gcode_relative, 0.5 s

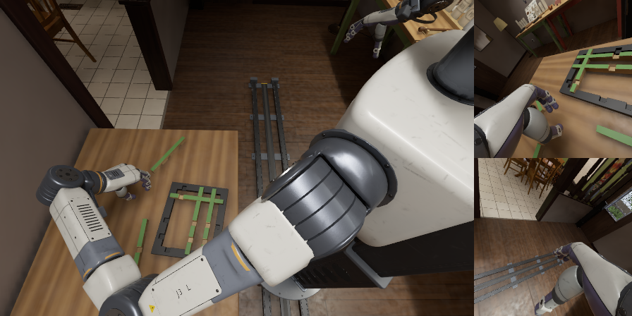R 338 -465 279, 0 0 -100, 100 0 0, 96, tips 15 -12 123, 21 106 124, 4 106 125, -13 107 122, -28 104 102. L 450 410 82, -1 -3 -100, -11 99 -3, 30, tips 15 -24 125, 23 -69 126, 6 -70 125, -10 -40 66, -21 -39 59. Base. Camera 64 362 733, 38 -35 -86, -64 -76 3

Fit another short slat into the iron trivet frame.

T2 G91 G1 X98.6 Y69.2 Z-6.2 A0.7 B-0.1 C28.1 S30.3
T2 M100 (ring) 0.0 -0.9 0.6
